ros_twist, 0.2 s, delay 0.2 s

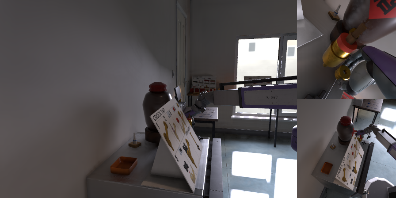R 506 -517 918, 0 0 -100, 99 -10 0, 30, tips 15 23 122, 24 69 123, 6 68 123, -8 29 65, -17 31 57. Base. Camera 594 729 1324, 10 -98 -16, -99 -10 -2

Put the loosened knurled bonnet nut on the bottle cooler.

twist: {linear: {x: 0.002, y: -0.003, z: -0.026}, angular: {x: 0.00, y: 0.00, z: 0.00}}
gripper: {position: 0.015}
thumb: {thumb_x: 0.000, thumb_y: 0.000, thumb_z: 0.000}
index: {index_x: 0.000, index_y: 0.000, index_z: 0.000}
middle: {middle_x: 0.000, middle_y: 0.000, middle_z: 0.000}
ring: {ring_x: 0.000, ring_y: 0.000, ring_z: 0.000}
little: {little_x: 0.000, little_y: 0.000, little_z: 0.000}
cmd_vel: {linear: {x: 0.000, y: 0.000}, angular: {z: 0.00}}
